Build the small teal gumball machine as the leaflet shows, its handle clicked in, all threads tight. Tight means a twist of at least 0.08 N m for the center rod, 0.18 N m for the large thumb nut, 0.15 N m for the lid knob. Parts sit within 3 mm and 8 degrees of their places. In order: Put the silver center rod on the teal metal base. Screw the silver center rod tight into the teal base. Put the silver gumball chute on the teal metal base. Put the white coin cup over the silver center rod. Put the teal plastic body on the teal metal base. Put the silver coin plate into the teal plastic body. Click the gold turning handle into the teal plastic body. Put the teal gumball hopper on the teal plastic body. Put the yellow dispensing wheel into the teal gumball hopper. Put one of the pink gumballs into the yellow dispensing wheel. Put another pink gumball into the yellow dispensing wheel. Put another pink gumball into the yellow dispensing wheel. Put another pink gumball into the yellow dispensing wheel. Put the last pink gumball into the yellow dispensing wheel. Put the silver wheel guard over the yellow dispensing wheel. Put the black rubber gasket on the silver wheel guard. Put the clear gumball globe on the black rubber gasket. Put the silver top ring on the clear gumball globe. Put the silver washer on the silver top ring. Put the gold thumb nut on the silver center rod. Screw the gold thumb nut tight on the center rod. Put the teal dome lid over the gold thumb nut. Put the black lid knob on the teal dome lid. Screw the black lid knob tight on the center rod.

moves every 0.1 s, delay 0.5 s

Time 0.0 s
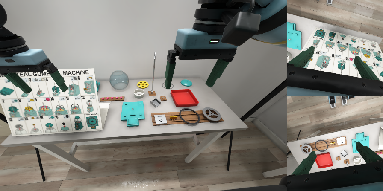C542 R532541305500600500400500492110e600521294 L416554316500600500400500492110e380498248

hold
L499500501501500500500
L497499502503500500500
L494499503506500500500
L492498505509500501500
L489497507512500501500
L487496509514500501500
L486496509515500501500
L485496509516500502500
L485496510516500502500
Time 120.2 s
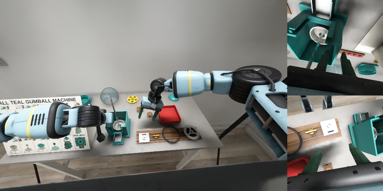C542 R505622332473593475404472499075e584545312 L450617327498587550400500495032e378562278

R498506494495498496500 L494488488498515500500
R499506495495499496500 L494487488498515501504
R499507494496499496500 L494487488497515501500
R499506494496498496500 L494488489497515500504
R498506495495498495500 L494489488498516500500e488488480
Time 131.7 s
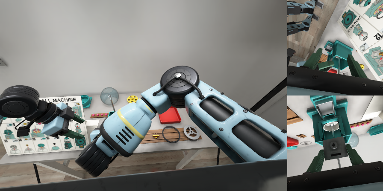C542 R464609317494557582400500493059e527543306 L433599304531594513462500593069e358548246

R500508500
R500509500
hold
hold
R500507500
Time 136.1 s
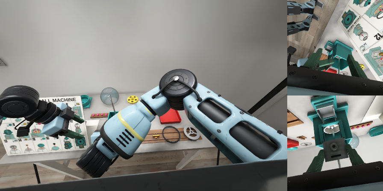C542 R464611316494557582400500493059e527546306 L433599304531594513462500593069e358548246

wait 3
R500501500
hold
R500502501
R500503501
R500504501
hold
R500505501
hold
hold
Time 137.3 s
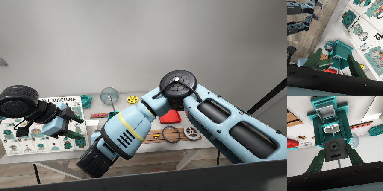C542 R464611316494557582400500493059e527546306 L433599304531594513462500593069e358548246

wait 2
R500504501
hold
R500503501
R500502500
R500501500
hold
R500500500
R500500501
R500499501
R500499501
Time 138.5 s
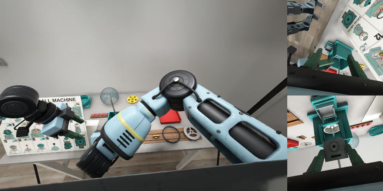C542 R464611316494557582400500493059e527546306 L433599304531594513462500593069e358548246

R500500501
hold
hold
hold
hold
R499501500
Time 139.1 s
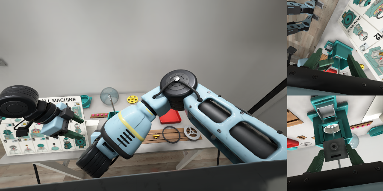C542 R464611316494557582400500493059e527546306 L433599304531594513462500593069e358548246

R499502500
R500502500
R500502500
R500503500
hold
R500501500
hold
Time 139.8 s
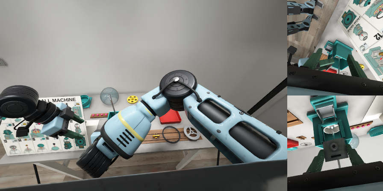C542 R464611316494557582400500493059e527546306 L433599304531594513462500593069e358548246

hold
R501501500
R501502500
R500503500
R500504500
R500505500
R500505500
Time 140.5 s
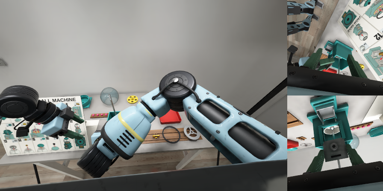C542 R464612316494557582400500493059e527547306 L433599304531594513462500593069e358548246

R500505500
R500504500
R500503500
hold
R500502500
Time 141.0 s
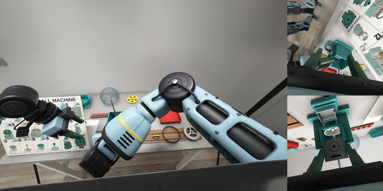C542 R464614316495557582400500493059e526548306 L433599304531594513462500593069e358548246

hold
hold
R500501500499500500516
hold
R500501500500500500500
hold
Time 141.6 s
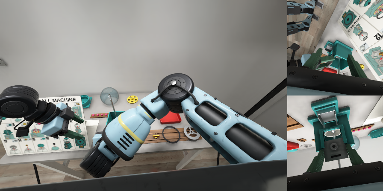C542 R464616316495557582400500493059e526549306 L433599304531594513462500593069e358548246

hold
hold
R500497498
R500493496
R501488492
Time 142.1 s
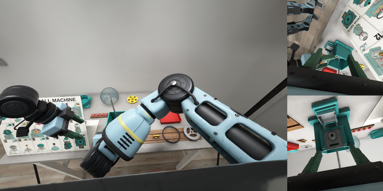C542 R464616316495557582400500493075e526549306 L433599304531594513462500593069e358548246

R503484489499500500503
R507483491497500501500
R513483495495500502495
R522485502492500504500
R529488508489500505490
R534492513487500505500
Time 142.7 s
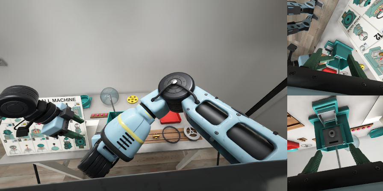C542 R464612313494557582400500493075e526546306 L433599304531594513462500593069e358548246

R536493515485500505500e564497512
R536493515485500506500
R537493515485500506493
R536493515485500506500 L503502499500498500500
R534493516486502505497 L508502497499496501500
